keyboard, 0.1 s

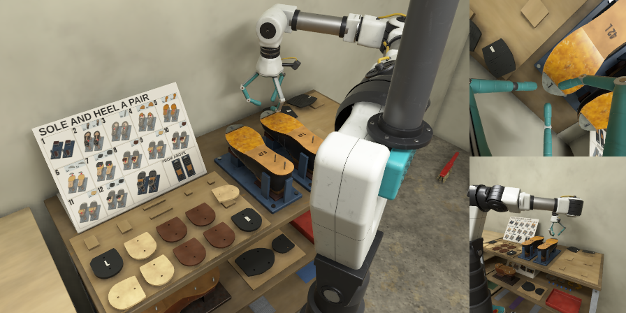R 109 689 1111, 2 100 4, -57 4 -82, 44, tips 0 -29 167, 25 14 168, -25 14 168. Base. Camera 823, 0 62 78, 100 0 0

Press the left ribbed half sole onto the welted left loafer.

> r5
